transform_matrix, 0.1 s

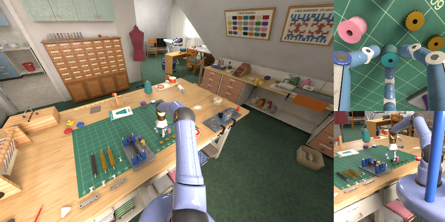R 610 -214 31, 0 0 -100, -22 98 0, 35, tips 0 -25 146, 22 13 146, -21 13 146. Camera 15 105 749, 68 -42 -60, -52 -85 0
matrix: -0.976 -0.220 -0.003 0.610 -0.220 0.976 -0.003 -0.214 0.004 -0.002 -1.000 0.031; gripper: 0.035; thumb: 0.000 -0.025 0.146; index: 0.022 0.013 0.146; middle: -0.021 0.013 0.146

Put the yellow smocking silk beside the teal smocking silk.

matrix: -0.976 -0.220 -0.003 0.610 -0.220 0.976 -0.003 -0.214 0.003 -0.002 -1.000 0.032; gripper: 0.038; thumb: 0.000 -0.026 0.146; index: 0.023 0.013 0.146; middle: -0.024 0.014 0.146
